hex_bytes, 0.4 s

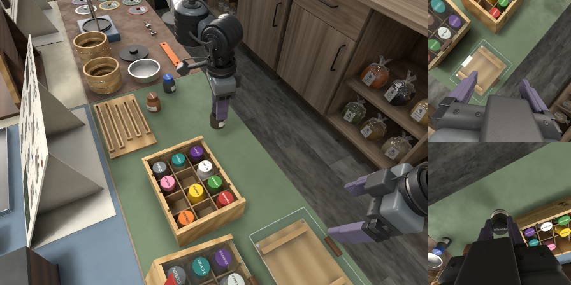R 22 497 527, 0 100 -1, 23 -1 -97, 33. L 246 447 215, -36 91 23, 54 0 84, 94. Base. Camera 1415, 1 77 64, 100 -1 0

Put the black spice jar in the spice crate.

71A9316DC81380476FAFB800800800800800800000800800800
